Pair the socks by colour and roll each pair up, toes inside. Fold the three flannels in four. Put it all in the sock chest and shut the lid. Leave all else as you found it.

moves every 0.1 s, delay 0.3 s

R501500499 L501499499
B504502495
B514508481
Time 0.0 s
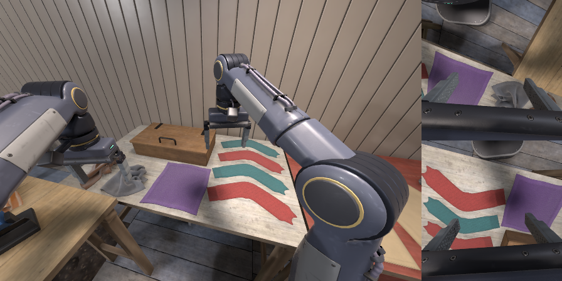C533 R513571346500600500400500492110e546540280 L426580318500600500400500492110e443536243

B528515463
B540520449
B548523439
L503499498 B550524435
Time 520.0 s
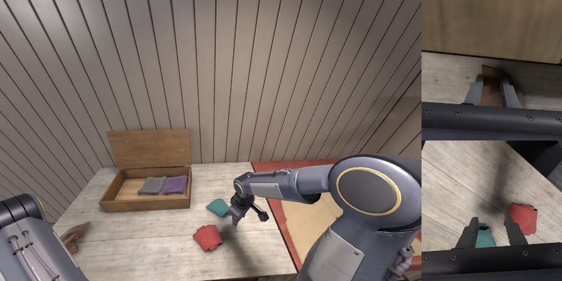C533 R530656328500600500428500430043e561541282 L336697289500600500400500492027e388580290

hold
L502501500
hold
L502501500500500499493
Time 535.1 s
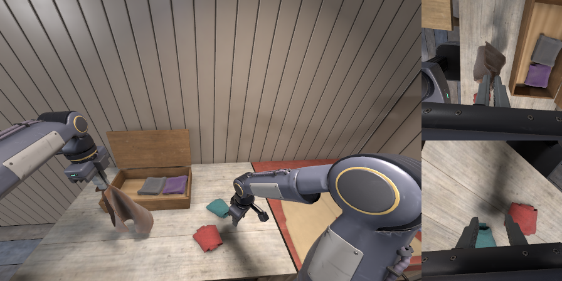C533 R530656328500600500428500430043e561541283 L410599328501600500492500600006e422540250

hold
hold
hold
hold
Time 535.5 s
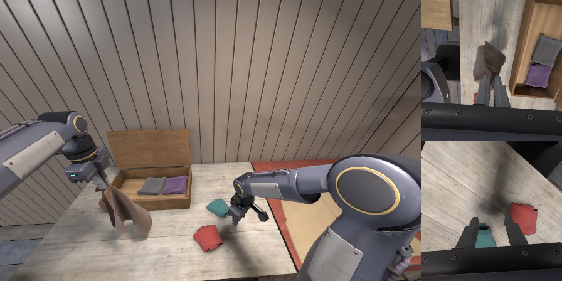C533 R530656328500600500428500430043e561541283 L410599328501600500492500600006e422540250

hold
hold
hold
hold
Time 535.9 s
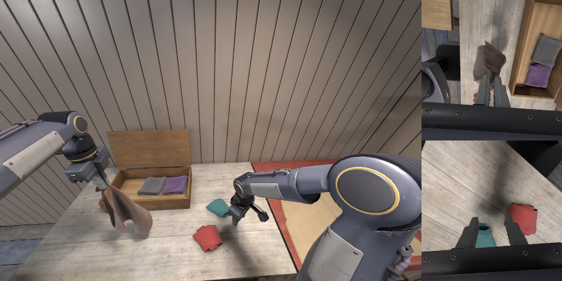C533 R530656328500600500428500430043e561541283 L410599328501600500492500600006e422540250

R491497497502498501500
R479495495503496503500
R465492493504493506500
R455491491505491508500
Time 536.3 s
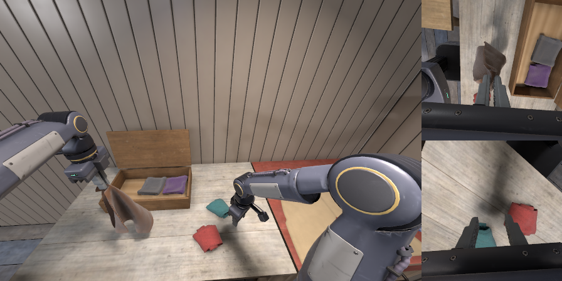C533 R530656328500600500428500430043e561541282 L410599328501600500492500600006e422540250

R450490490507489509500
R450491490507489509500
R452492490506489509500
R451492490506489509500
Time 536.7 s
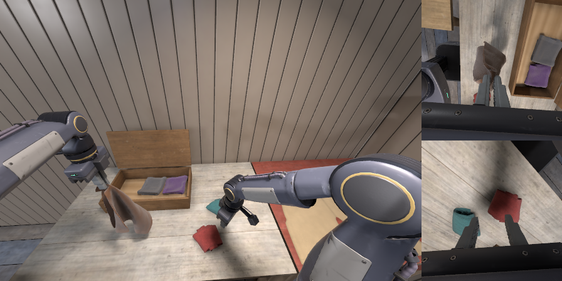C533 R514653325490599506437499423043e559540281 L410599328501600500492500600006e422540250

R452493490506490509500
R454495490506490509500
R455496491506490511500
R455496491505491513500
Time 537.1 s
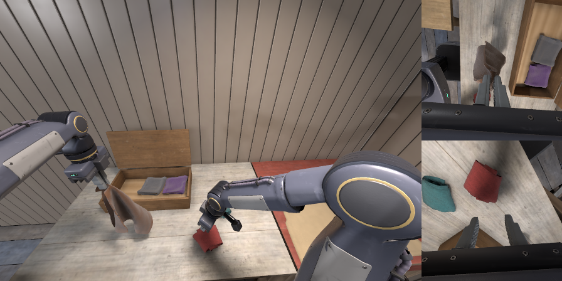C533 R493649322476596513450499413043e555540281 L410599328501600500492500600006e422540250

R455496490505491514500
R456497490505492514497
R456497490505491515500
R458496491504491515500
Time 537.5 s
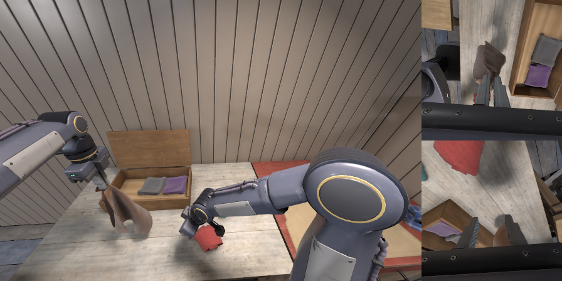C533 R474648318459590516463499407043e549541284 L410599328501600500492500600006e422540251

R463496492504492513500
R469497493504494511500
R476498493503495509500
R485498495502496506500
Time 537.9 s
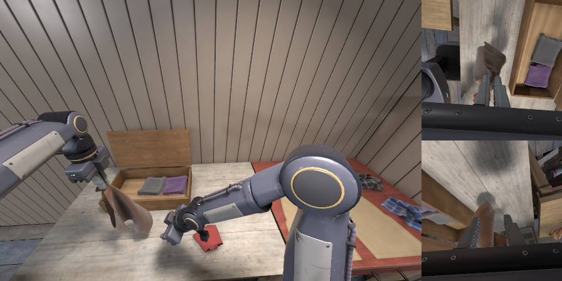C533 R455647314440579515475499403040e543543290 L410599328501600500492500600006e422540250

R493498498
hold
hold
R501500499
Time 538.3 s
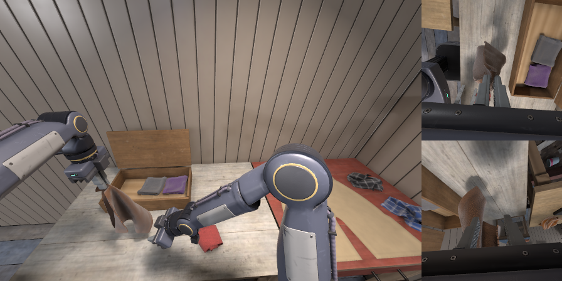C533 R446646312431571513482501402040e538546294 L410599328501600500492500600006e422540250

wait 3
R497499499501500504500
R491499499501501508500
R485498499502501512500
R481497500503501515497
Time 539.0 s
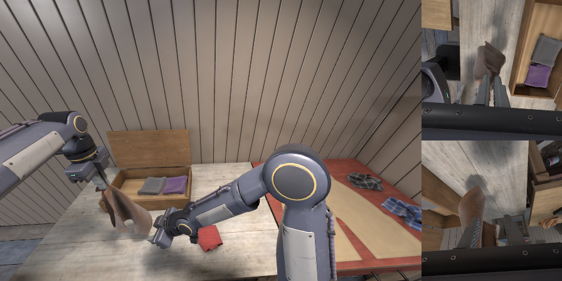C533 R445646312431571513482501402040e538547295 L410599328501600500492500600006e422540250

R479497500504501517500e485516519
R479497500504501518500e483520522
R480497501504501518500e481522522
R480497501504501518495e479524521
